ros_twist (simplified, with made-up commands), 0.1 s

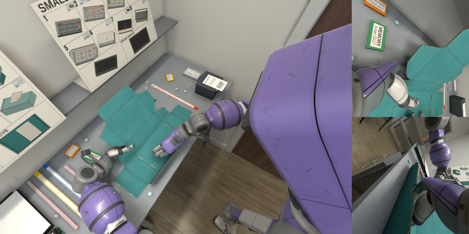R 505 -42 865, 55 7 -83, -1 100 8, 49, tips 8 17 123, 18 81 124, 4 82 125, -13 85 122. L 611 55 908, -27 -95 -18, -66 5 75, 49, tips 15 -15 124, 21 -78 125, 4 -78 124, -13 -78 120. Base. Camera 253 192 1620, 34 -44 -83, -79 -62 0

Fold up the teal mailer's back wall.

right_twist: {linear: {x: 0.000, y: 0.000, z: 0.000}, angular: {x: 0.00, y: 0.00, z: 0.00}}
right_gripper: {position: 0.054}
right_thumb: {thumb_x: 0.004, thumb_y: -0.012, thumb_z: 0.000}
right_index: {index_x: 0.004, index_y: 0.010, index_z: 0.000}
right_middle: {middle_x: 0.000, middle_y: 0.000, middle_z: 0.000}
right_ring: {ring_x: 0.000, ring_y: 0.000, ring_z: 0.000}
left_twist: {linear: {x: -0.030, y: -0.003, z: 0.008}, angular: {x: 0.02, y: -0.66, z: -0.07}}
left_gripper: {position: 0.047}
left_thumb: {thumb_x: 0.000, thumb_y: 0.000, thumb_z: 0.000}
left_index: {index_x: 0.000, index_y: 0.000, index_z: 0.000}
left_middle: {middle_x: 0.000, middle_y: 0.000, middle_z: 0.000}
left_ring: {ring_x: 0.000, ring_y: 0.000, ring_z: 0.000}
cmd_vel: {linear: {x: 0.000, y: 0.000}, angular: {z: 0.00}}
